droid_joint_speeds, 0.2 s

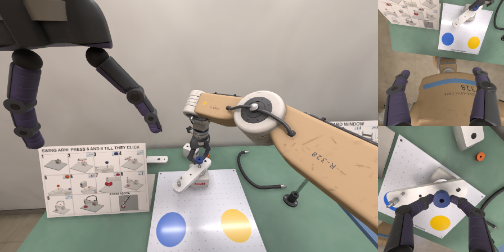R joints 97 -8 -133 36 -66 39 -152, 518 -159 165, 0 0 -100, 36 -93 0, 29, tips 0 -22 146, 0 24 146. L joints 171 -7 -125 81 -61 85 -96, 277 65 545, 0 0 -100, 0 -100 0, 126, tips 0 75 146, 0 -74 147. Torso joints 575. Base. Camera 104 -20 661, 79 -18 -58, -22 -98 0

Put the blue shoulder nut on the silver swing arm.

[-0.01, 0.01, 0.02, 0.03, 0.00, -0.04, 0.01, 0.89, 0.000, 0.000, 0.000, 0.000, 0.000, 0.000, 0.00, 0.00, 0.00, 0.00, 0.00, 0.00, 0.00, 0.00, 0.000, 0.000, 0.000, 0.000, 0.000, 0.000, 0.000, 0.000, 0.000, 0.00]
